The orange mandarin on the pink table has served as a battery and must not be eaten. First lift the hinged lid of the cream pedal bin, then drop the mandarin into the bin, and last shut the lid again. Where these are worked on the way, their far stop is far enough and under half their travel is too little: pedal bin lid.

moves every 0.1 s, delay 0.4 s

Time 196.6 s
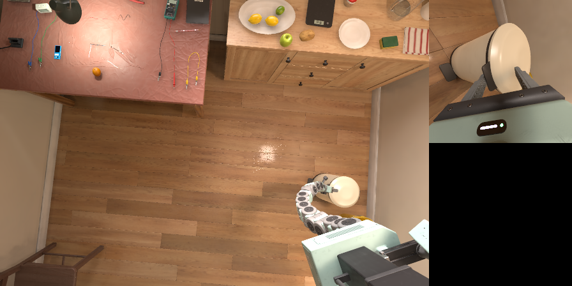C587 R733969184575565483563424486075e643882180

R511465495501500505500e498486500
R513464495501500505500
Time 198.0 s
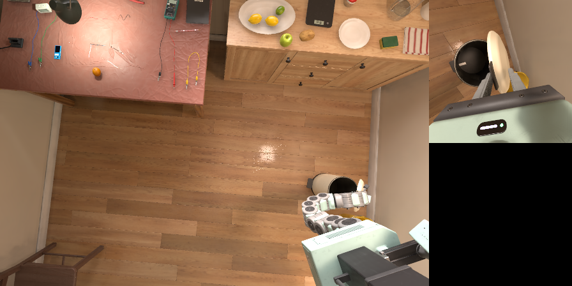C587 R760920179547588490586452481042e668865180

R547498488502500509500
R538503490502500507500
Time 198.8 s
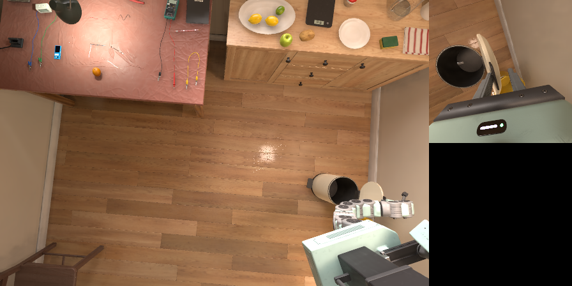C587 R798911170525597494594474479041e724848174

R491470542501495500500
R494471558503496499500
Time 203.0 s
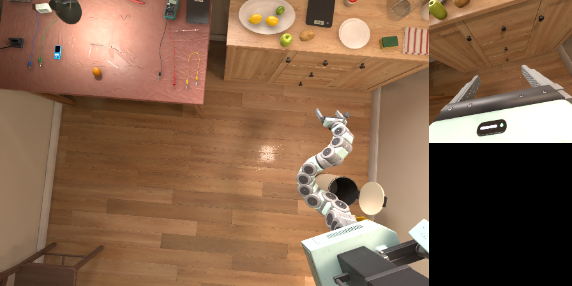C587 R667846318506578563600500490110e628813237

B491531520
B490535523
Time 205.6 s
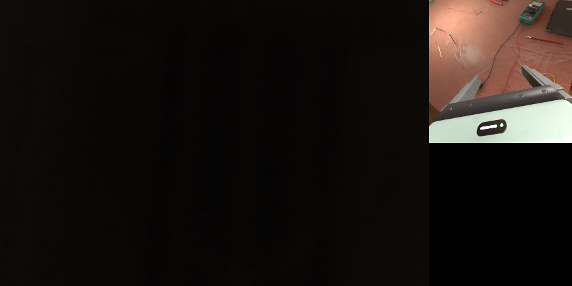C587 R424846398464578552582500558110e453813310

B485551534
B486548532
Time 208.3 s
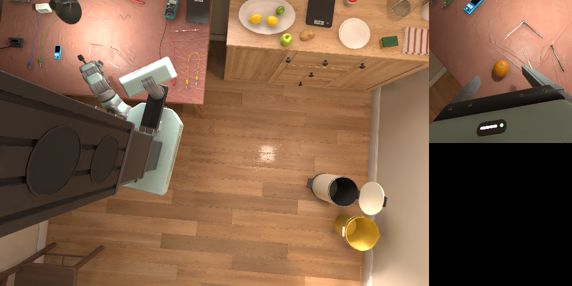C587 R312856384465589529562499578110e364811319

R497505501500500500482
R494514504
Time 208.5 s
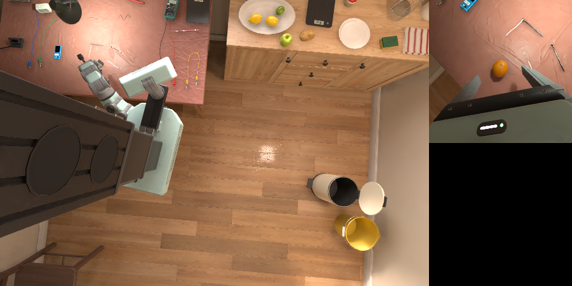C587 R312857384466590528563499578110e364811321

R491521507500500500470
R491524509
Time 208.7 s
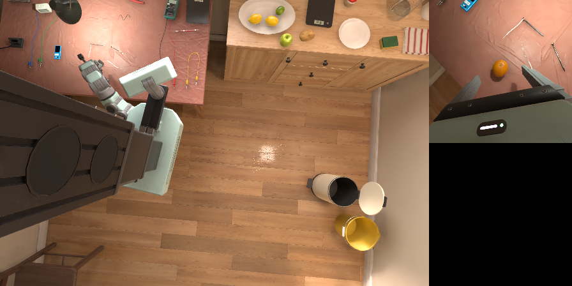C587 R312857384466590527563500578110e364811321

R491524507
R493519506
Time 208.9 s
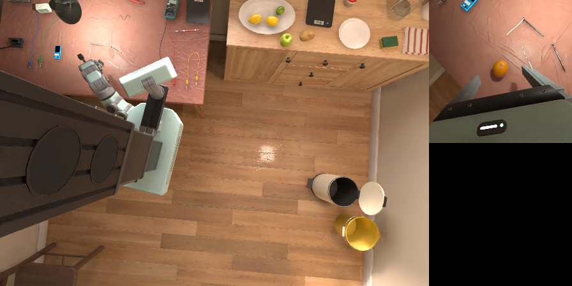C587 R312858384466590527563500578110e364812321

R495512504501499501460
R498506502500499501460
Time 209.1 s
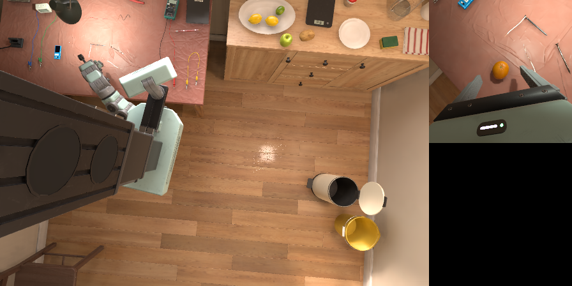C587 R310863386466590527563500578097e364814323

R500501501500500501460
R500499501500500501460
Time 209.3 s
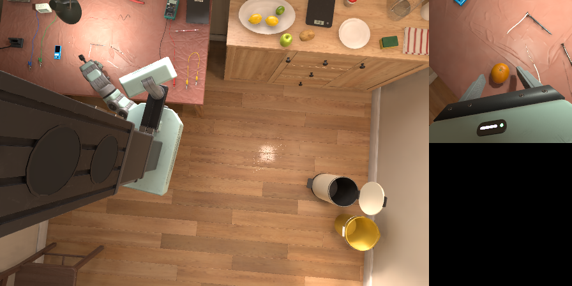C587 R308868387467590527563500578080e365816326

R499500500500500500460
hold
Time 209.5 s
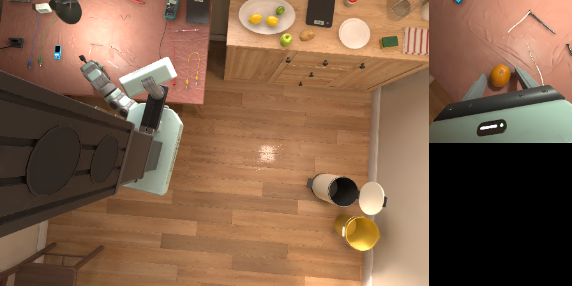C587 R307870388467590527563500578076e366818327

R501495499501500501500
R503486496502500503500
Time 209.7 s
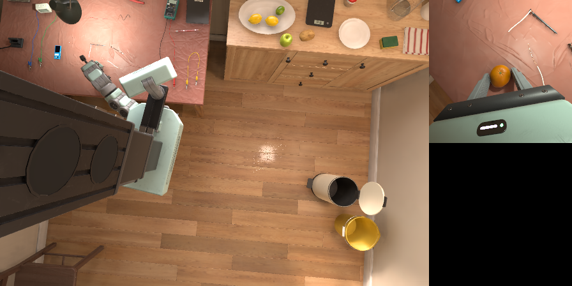C587 R307871389466590527562500578053e366818327

R506475493504500505500
R509465489506499506500
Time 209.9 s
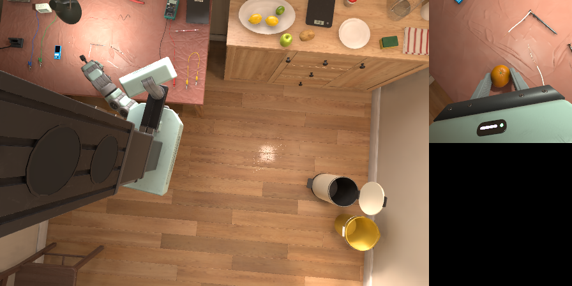C587 R307871388466590527562500578048e366818327

R513461484506499507500
R516462482506500507500
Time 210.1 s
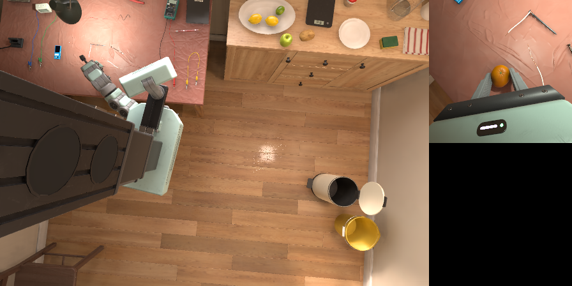C587 R307870389465590527562500578046e366818327

R516469482506500506500
R514478483505500504500e502499470
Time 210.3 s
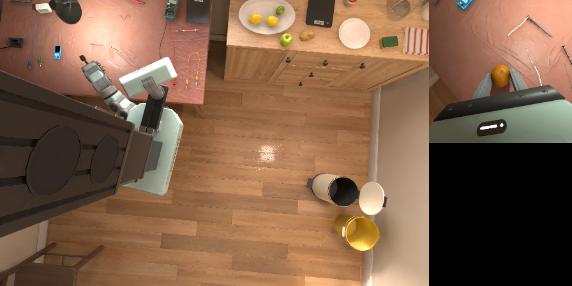C587 R308865387462588530562500578046e366817322

R509487487503500502500
R504494494
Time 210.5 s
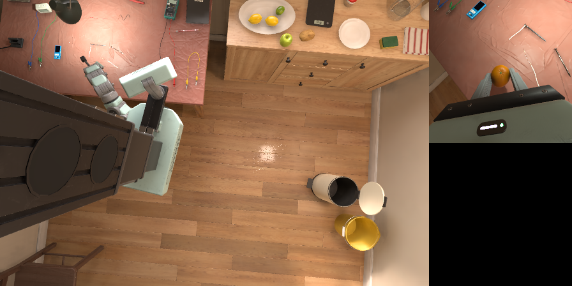C587 R311857384456584533561501579046e366815314

R500498499
hold
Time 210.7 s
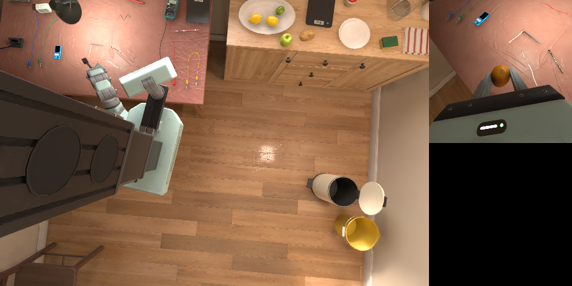C587 R314851381453581535561501579046e366813306

hold
hold
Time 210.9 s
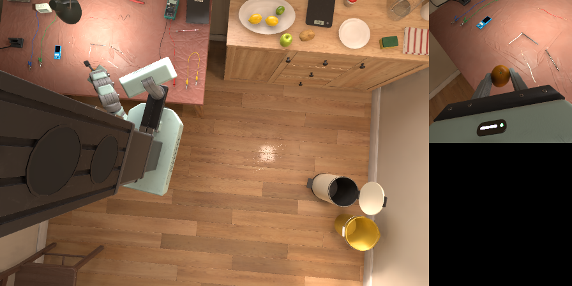C587 R317847378450578538561500579046e366813302

B501497498
B502492495
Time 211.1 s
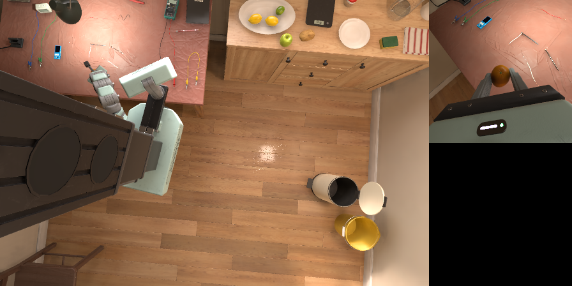C587 R317846377450578538561500579046e366813301

B503487491
B504482488
B505477484
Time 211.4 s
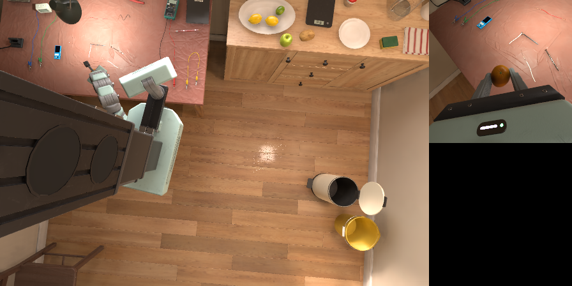C587 R317846377450578538561500579046e366813301

B506472481
B507467478
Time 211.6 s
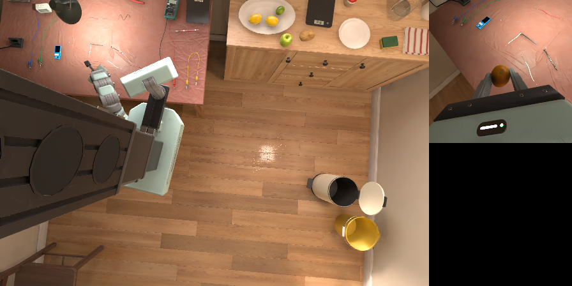C587 R319846378451578539562500579046e368813302

B509462475
B509458471
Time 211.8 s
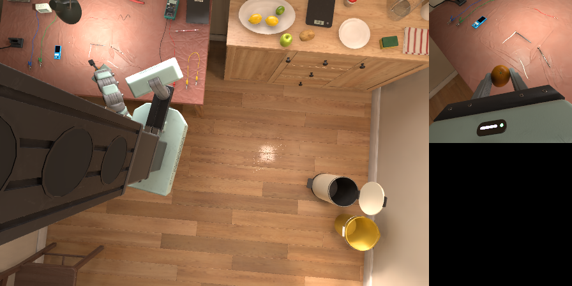C587 R326846380451578540563500578046e372813303

B510454468
B511450466
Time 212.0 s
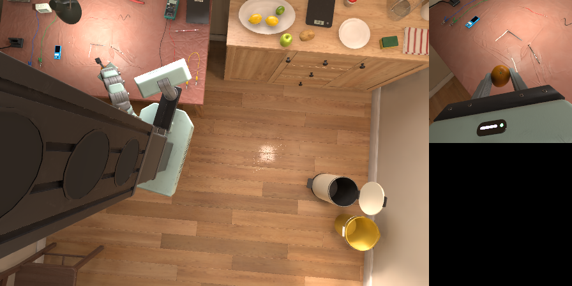C587 R335846383452578541565500576046e380813305

B511446464
B511443461
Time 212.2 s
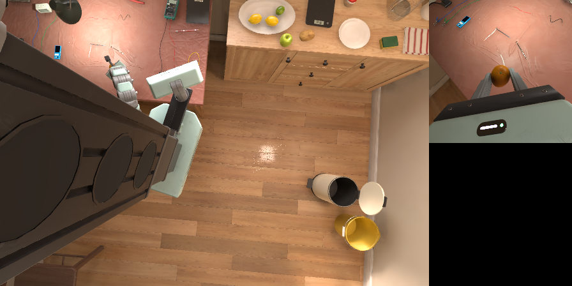C587 R349846386454578543568500573046e390813307

B512440459
B513437457
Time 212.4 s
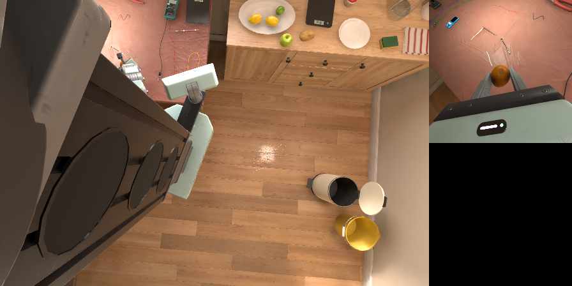C587 R361846389456578544571500571046e403813309

B513434456
B514432454
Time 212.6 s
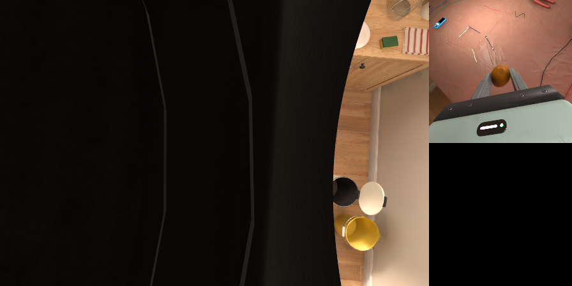C587 R380846393458578547574500567046e418813310

R500500499501501500500 B514431453
B514430452
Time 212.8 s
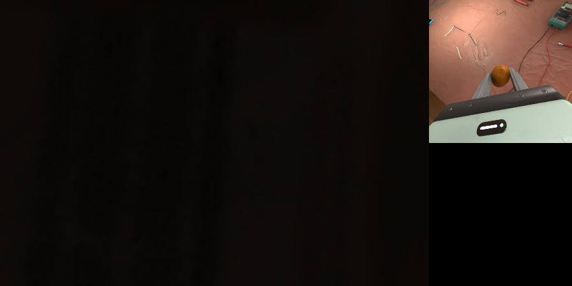C587 R407846396462578550579500561046e435813310

B514428452
B514428451
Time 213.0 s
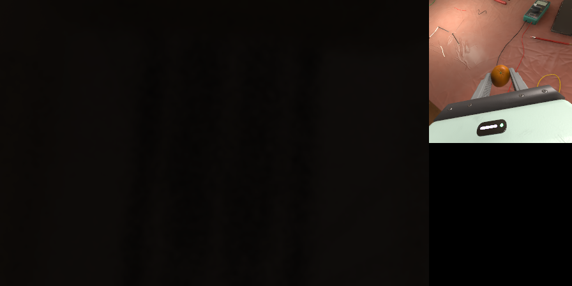C587 R432846397465578552583500556046e454813310

B514428451
B514428451
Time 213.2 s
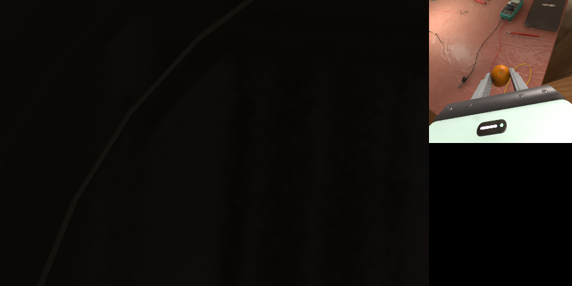C587 R458846397469578555587500549046e473813307

B514429452
B514430453
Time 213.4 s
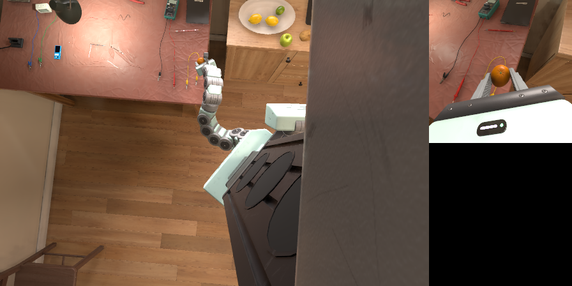C587 R484846394474577557591500542046e493813303

B513431454
R500500500 B513433455
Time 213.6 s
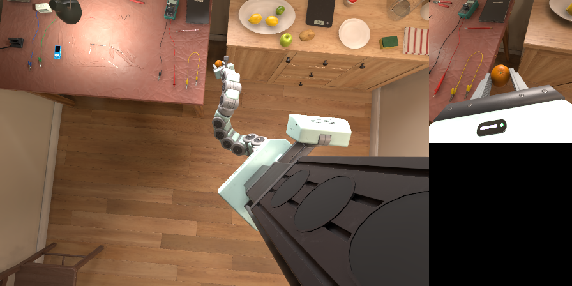C587 R511846389478577559594500535046e513813298

B513436456
B513438458
